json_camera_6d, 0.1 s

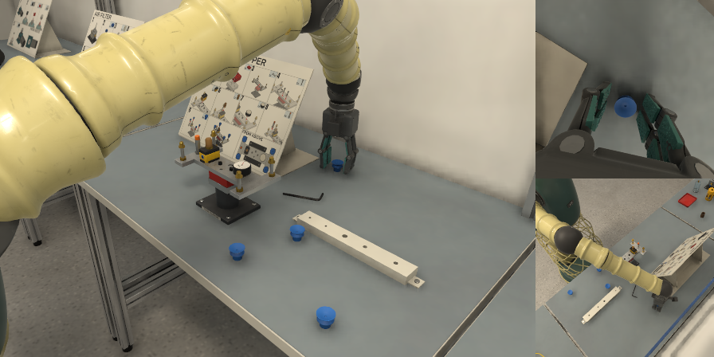R 186 -44 1213, 1 87 48, 87 24 -44, 54. Camera 576, -1 -87 -48
{"arm": {"position": [0.186, -0.044, 1.213], "rotation": [0.498, -0.423, 0.757, 0.867, 0.237, -0.438], "gripper": 0.054}}

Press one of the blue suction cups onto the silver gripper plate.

{"arm": {"position": [0.186, -0.044, 1.213], "rotation": [0.498, -0.423, 0.757, 0.867, 0.237, -0.438], "gripper": 0.054}}
